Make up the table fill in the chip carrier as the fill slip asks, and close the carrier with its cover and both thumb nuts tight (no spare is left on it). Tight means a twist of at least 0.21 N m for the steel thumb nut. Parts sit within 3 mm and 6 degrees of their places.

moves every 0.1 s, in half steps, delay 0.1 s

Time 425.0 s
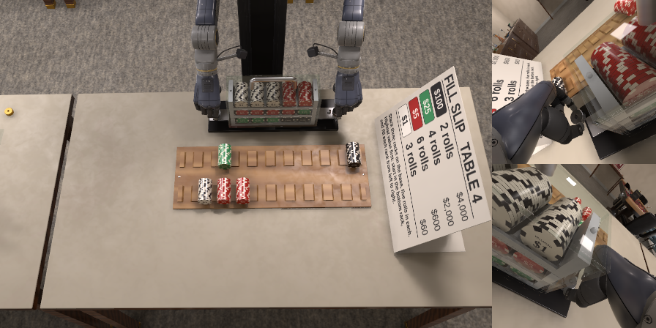C565 R465816444500600500498500400017t515525625i515568625m507545570r490541563l479541556e470754547 L557810438500600500502500600013t515473624i515434625m506455563r489457556l478459551e577757540

Rt493498500i506503500
Rt486503500i513498500
Rt482507500i516493500
Rt487509499i512491499
Rt496510499i504491499
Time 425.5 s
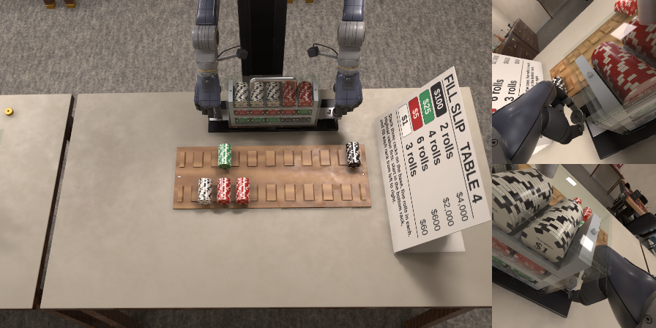C565 R465816444500600500498500400012t498528625i531565625m507545570r490541563l479541556e470754547 L557810438500600500502500600013t515473624i515434625m506455563r489457556l478459551e577757540

Rt505511499i497490498
Rt509511500i494490498
Rt509507500i495493498
Rt509506500i495494498
R500502500t510506499i495495498
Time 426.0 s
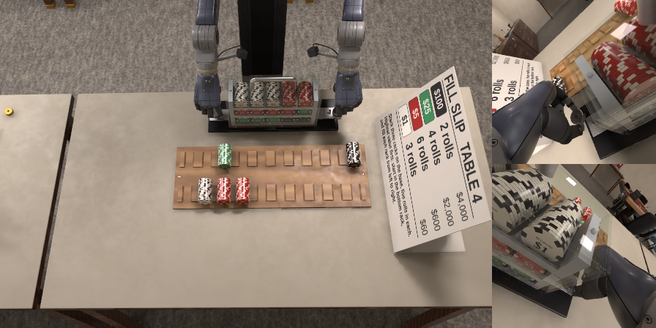C565 R465816444500600500498500400004t500533625i529559625m507545570r490541563l479541556e470754547 L557810438500600500502500600013t515473624i515434625m506455563r489457556l478459551e577757540

Rt511505499i494495498
Rt513506499i493496498
Rt513506498i492495497
Rt513508498i492494497
Rt513509497i494492497
